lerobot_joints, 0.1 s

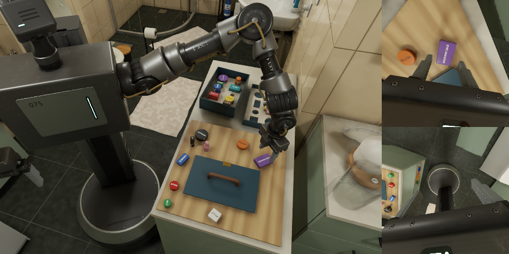R joints 131 19 -85 121 -84 43 -164, 371 -110 330, 0 0 -100, 0 -100 0, 110. L joints -13 120 -31 103 -40 20 24, 313 662 79, 0 1 -100, 99 12 0, 57. Torso joints 644. Camera 741 224 868, -62 18 -77, 28 96 0
{"right_j1.pos": 131.3, "right_j2.pos": 19.4, "right_j3.pos": -85.3, "right_j4.pos": 121.0, "right_j5.pos": -83.7, "right_j6.pos": 42.6, "right_j7.pos": -164.3, "right_grip.pos": 100, "left_j1.pos": -12.9, "left_j2.pos": 120.3, "left_j3.pos": -30.8, "left_j4.pos": 103.1, "left_j5.pos": -40.4, "left_j6.pos": 19.5, "left_j7.pos": 23.9, "left_grip.pos": 52, "t1.pos": 644.4}

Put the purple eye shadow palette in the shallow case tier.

{"right_j1.pos": 131.2, "right_j2.pos": 19.4, "right_j3.pos": -85.4, "right_j4.pos": 120.9, "right_j5.pos": -83.7, "right_j6.pos": 42.6, "right_j7.pos": -164.4, "right_grip.pos": 100, "left_j1.pos": -15.1, "left_j2.pos": 118.1, "left_j3.pos": -29.3, "left_j4.pos": 102.6, "left_j5.pos": -40.0, "left_j6.pos": 17.5, "left_j7.pos": 24.4, "left_grip.pos": 52, "t1.pos": 644.3}
